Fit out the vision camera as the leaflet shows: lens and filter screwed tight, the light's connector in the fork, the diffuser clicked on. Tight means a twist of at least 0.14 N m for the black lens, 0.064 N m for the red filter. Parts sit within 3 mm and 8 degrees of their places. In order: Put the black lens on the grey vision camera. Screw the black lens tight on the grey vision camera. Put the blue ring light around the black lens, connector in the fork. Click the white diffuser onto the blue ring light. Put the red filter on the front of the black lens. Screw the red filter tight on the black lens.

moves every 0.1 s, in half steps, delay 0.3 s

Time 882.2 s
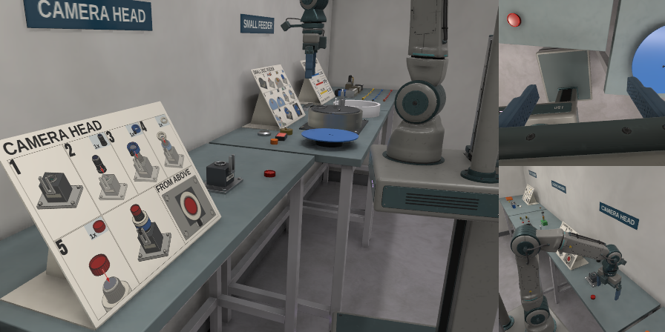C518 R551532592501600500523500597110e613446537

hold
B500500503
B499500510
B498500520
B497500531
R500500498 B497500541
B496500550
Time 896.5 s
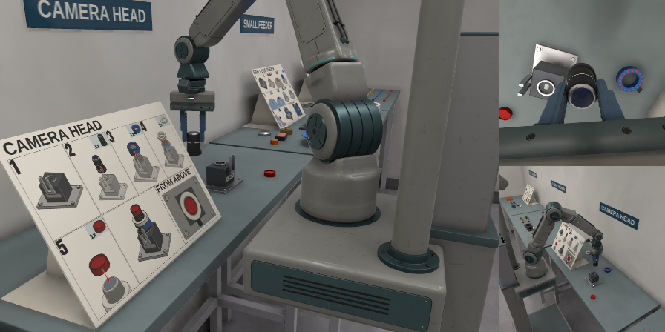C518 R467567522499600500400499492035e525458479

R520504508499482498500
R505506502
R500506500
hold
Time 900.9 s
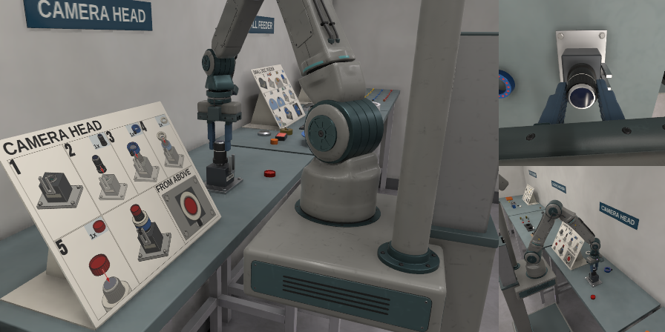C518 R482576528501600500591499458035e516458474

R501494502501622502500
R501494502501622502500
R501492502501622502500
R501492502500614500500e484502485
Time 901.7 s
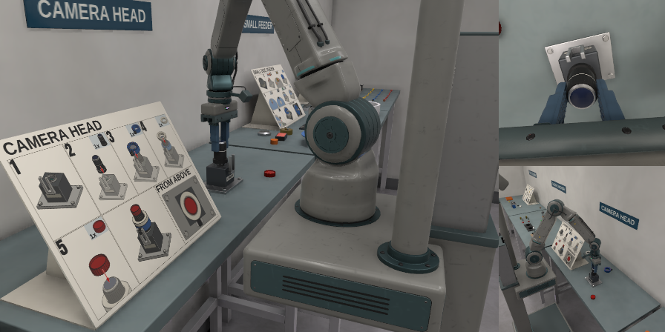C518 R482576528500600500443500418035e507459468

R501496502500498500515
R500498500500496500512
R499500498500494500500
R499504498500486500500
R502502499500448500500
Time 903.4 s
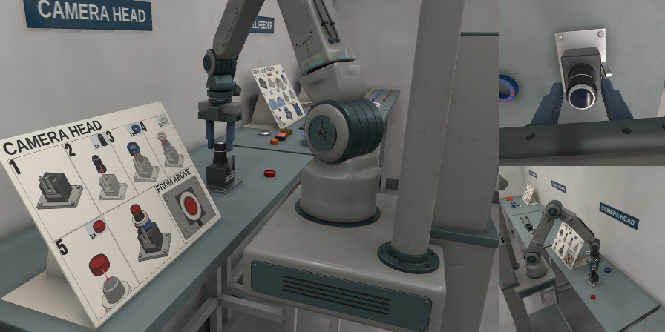C518 R482576528500600500596501472047e517458475

R500500500502378499500
R500500500500378500500
R500500500500378500500
R500500500500378500500
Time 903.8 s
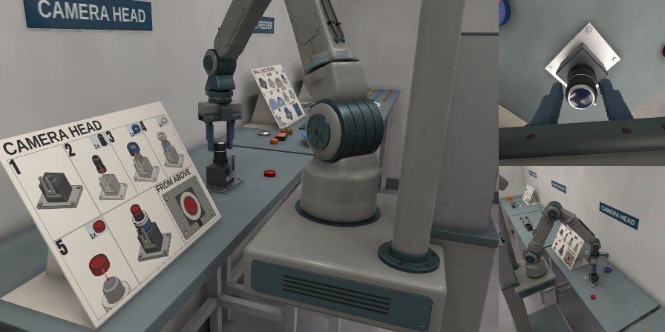C518 R482576528500600500582500557047e522458478

R499500498500378500500
R500500500500378500500e532506522
R501500502501378502500
R501500502501378502500
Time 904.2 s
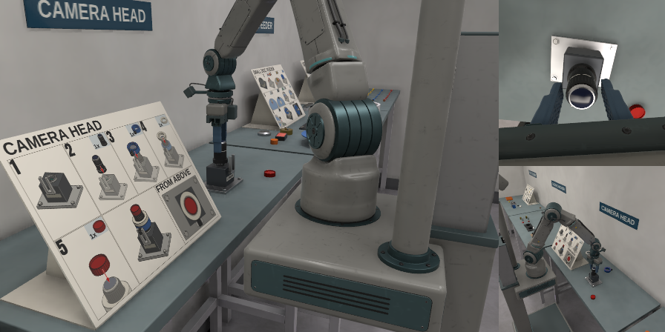C518 R482576528500600500507500600047e527458482

R500500500502378499500
R499500498502380499500
R500500500501380502500
R500500500501378502500
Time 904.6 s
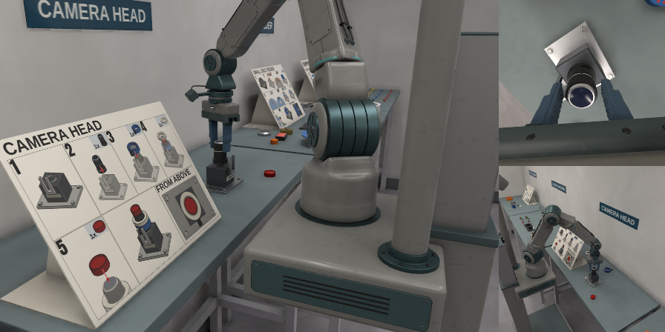C518 R482576529500600500426500568047e533460487

R500500500500378500500
R499500498500378500500
R500500500501386502500e540524532
R503500501501428502500
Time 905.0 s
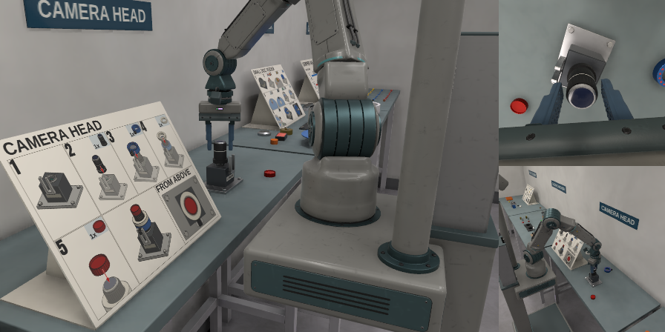C518 R482576529500600500401500485047e539462491

R502500499500474500500
hold
hold
R501500502500502500460
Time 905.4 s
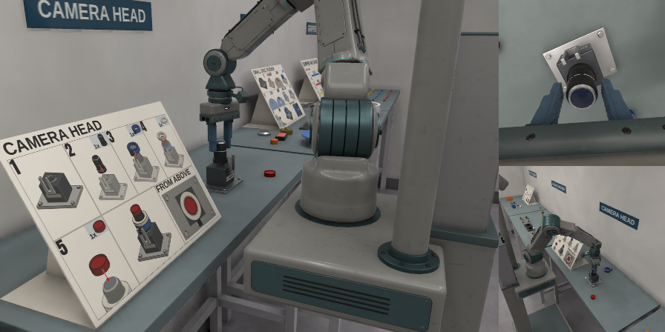C518 R482576529500600500438500422047e546466497

R500500500500504500460
R500500500500504500464
R500500500500512500500
R500500500500552500500
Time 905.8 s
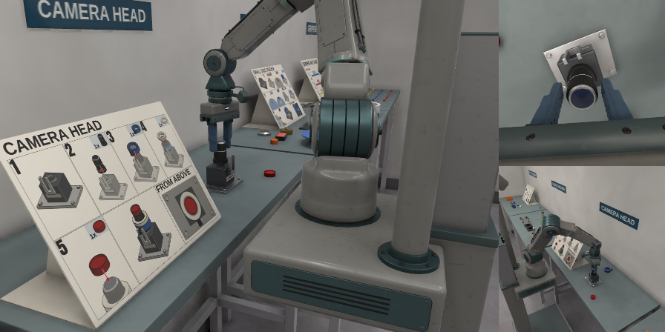C518 R482576529500600500439500421036e546467497

R500500500500596500500
R500500500500618500500
R500500500497622499500
R500500500497622499500
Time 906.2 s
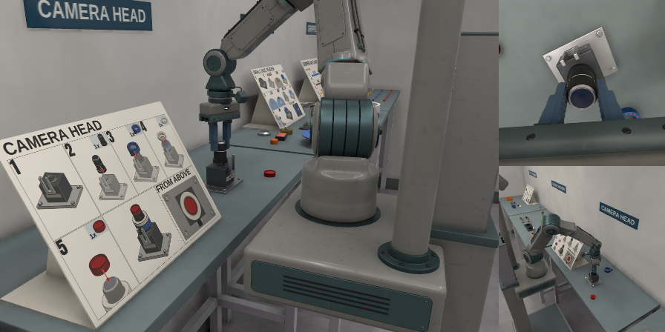C518 R482576528500600500426500432035e544465496

R500500500498622501500
R500500500500622500500
R501500502497622499500
R501500502498622501500
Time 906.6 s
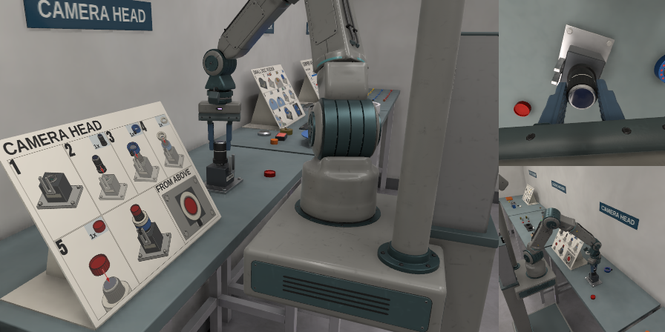C518 R482576528500600500401500513035e537461489

R500500500498622501500
R500500500497622499500e480496486
R500500500497622499500
R502500499498622501500
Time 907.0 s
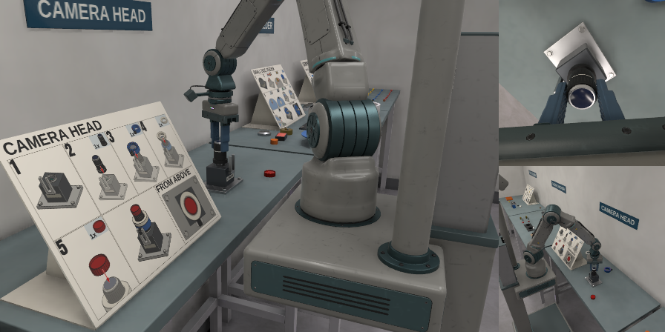C518 R482576528500600500448500586035e530459484

R502500499498622501500
R502500499498622501500
R500500500498622501500
R500500500498622501500
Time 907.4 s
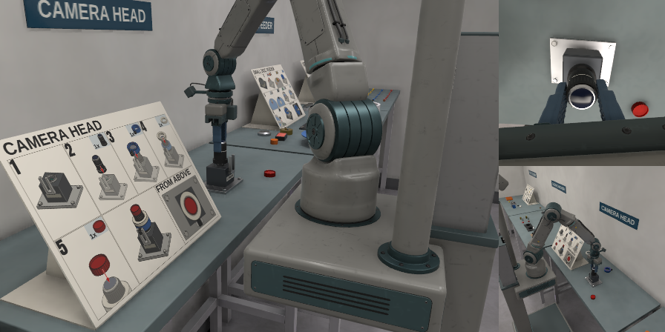C518 R482576528500600501534499594035e525458480

R500500500498622501500
R499500498499622503500
R499500498499622503500
R499500498499622503500e486500490
